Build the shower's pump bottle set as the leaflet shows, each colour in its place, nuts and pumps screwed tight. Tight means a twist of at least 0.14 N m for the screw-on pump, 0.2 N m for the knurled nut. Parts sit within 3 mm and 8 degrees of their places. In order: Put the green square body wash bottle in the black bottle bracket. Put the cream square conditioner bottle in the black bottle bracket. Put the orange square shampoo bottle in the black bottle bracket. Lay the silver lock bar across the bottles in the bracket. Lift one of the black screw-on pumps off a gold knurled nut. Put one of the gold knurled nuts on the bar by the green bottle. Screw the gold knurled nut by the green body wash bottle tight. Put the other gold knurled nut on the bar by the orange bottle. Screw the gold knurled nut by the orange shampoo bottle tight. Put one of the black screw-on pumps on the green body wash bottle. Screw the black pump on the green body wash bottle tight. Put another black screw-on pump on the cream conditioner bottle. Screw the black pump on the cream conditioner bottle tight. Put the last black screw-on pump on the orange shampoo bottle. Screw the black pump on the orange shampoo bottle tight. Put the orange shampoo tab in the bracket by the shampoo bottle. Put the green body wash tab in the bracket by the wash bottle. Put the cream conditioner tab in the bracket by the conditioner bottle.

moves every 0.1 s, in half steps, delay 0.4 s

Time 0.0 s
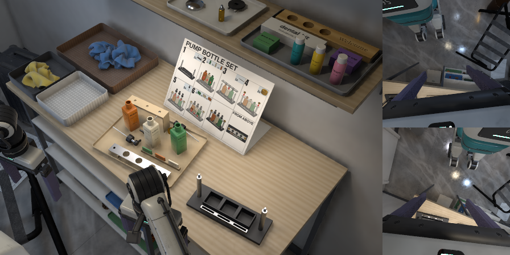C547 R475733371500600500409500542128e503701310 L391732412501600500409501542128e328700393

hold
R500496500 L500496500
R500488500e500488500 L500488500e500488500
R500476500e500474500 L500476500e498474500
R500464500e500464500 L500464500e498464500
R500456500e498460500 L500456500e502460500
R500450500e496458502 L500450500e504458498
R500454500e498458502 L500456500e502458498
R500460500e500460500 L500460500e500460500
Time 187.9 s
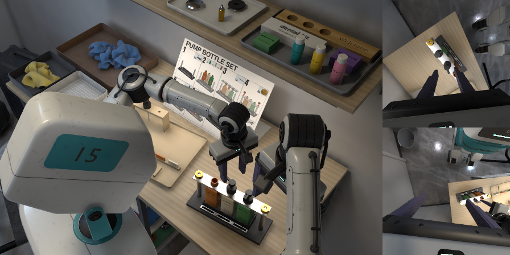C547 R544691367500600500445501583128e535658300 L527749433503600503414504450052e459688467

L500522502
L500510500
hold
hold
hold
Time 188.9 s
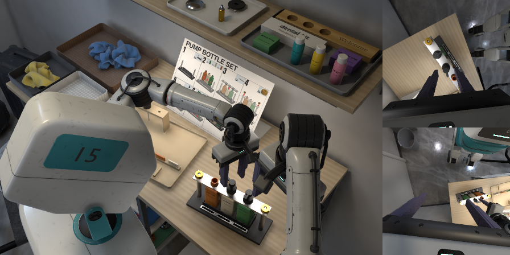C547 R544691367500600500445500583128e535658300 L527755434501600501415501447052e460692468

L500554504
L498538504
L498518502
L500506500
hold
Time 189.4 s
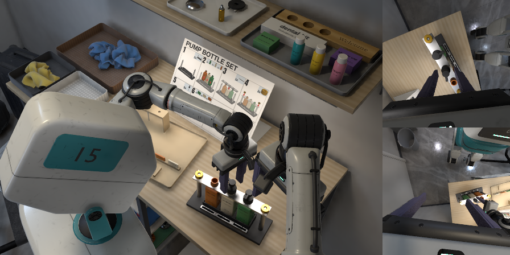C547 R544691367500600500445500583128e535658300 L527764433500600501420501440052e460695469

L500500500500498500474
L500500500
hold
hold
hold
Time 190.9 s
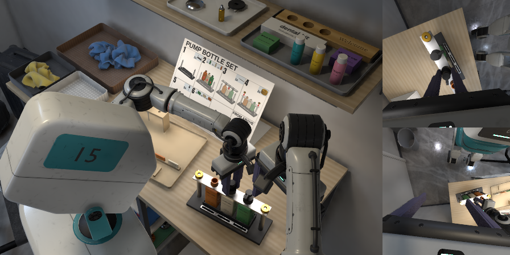C547 R544691367500600500445500583128e535658300 L526768434500600501421501439031e460697469

hold
L502500500500474500500
L502500500500448498500
L504498500500448498500e498488498
L502494500500458500500
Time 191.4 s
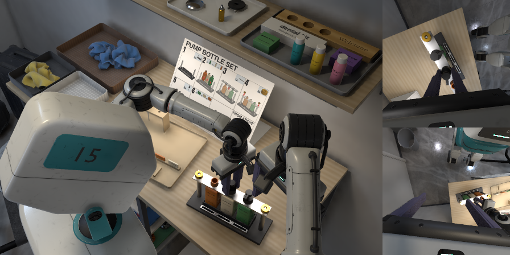C547 R544691367500600500445500583128e535658300 L526768434500600501420501439031e460697469

L502490500500466500500
L502488498500464498500
L502488498500438498500
L502492498500412500500
L500502498500402500500
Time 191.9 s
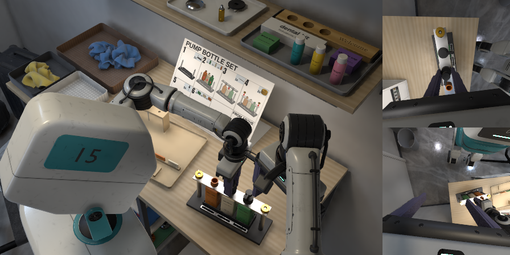C547 R544691368500600500445500583128e534659301 L527768434499600501451501413031e460696469

L500502500500400500500
L500500502500402500500
L500500500500402500500e500480494
L500500498500400500500
L500500500500408500500
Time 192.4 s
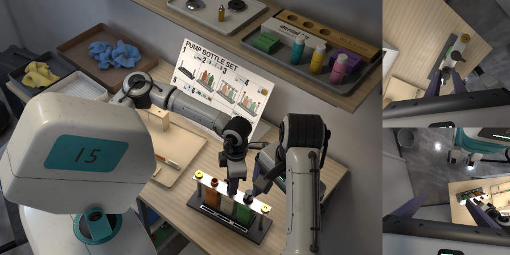C547 R544691367500600500445501583128e534659301 L528767434499600501528501404031e460693468

L500500500500444500500
hold
hold
L500500502500500500500
hold
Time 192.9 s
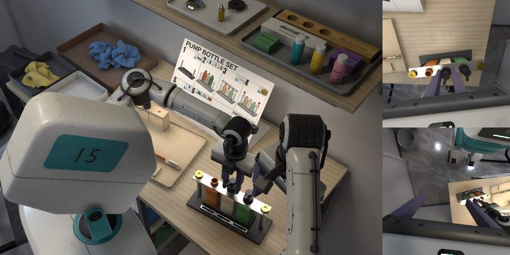C547 R544691367500600500445500583128e535658300 L528767434499600500589501455031e460689467

hold
L500500500500456500500
L498500500500420500500
L498500500500444500500
hold
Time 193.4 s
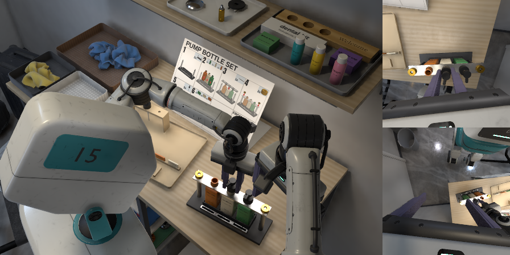C547 R544691367500600500445500583128e535658300 L528767434499600500590501456031e460689467

hold
hold
L500502498
hold
L500506498
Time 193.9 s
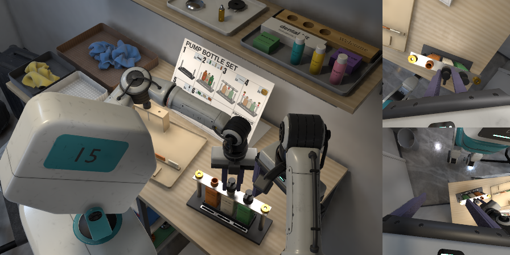C547 R544691367500600500445500583128e535658300 L528767435499600500600501493031e460688467

L500510500
L500508500
hold
hold
L500502500500546500500
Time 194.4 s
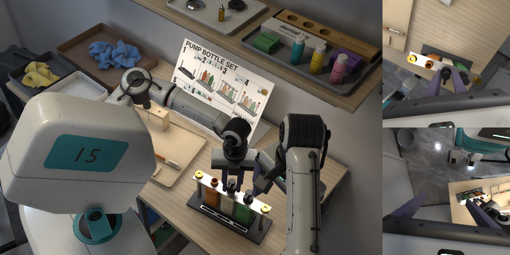C547 R544691367500600500445500583128e535658300 L528768434499600500600501493031e460689467

L500502500500592500500
L500502502500606500500
L500502502500606500500
L502502502500606500500
L502502502500606500500
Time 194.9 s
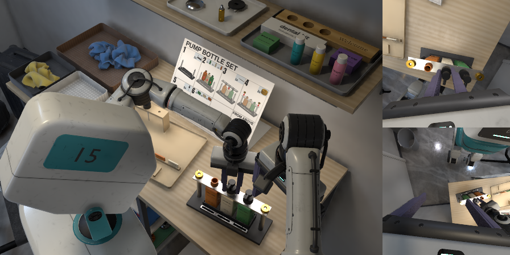C547 R544691367500600500445500583128e535658300 L528768434499600500591501459031e460690467

L502502500500606500500e496506504
L500502500500606498500
L500502500500606498500
L500502500500606500500
L502502500500606500500
